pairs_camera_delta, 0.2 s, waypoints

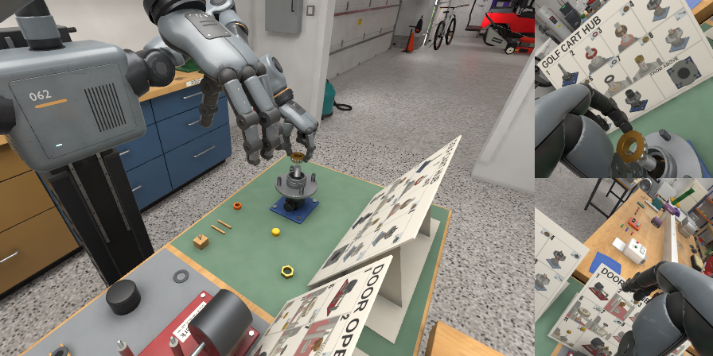R -40 -62 348, 0 82 57, 78 36 -52, 96, tips 17 -13 122, 29 106 123, 6 107 125, -18 107 121. L 84 -66 727, 2 83 56, -87 -26 42, 21, tips 16 -21 123, 26 -72 124, 6 -44 63, -14 -42 56. Camera 554, 0 -82 -57

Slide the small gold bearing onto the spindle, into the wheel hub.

R: position x=+0 y=+2 z=-1 rotation rx=+0.0 ry=+0.1 rz=+0.0 | L: position x=+4 y=+7 z=+12 rotation rx=+0.0 ry=-0.2 rz=+0.0 grip=-14 thumb thumb_x=+2 thumb_y=-12 thumb_z=-2 index index_x=-1 index_y=+11 index_z=-2 middle middle_x=+0 middle_y=+0 middle_z=+0 ring ring_x=+0 ring_y=+0 ring_z=+0
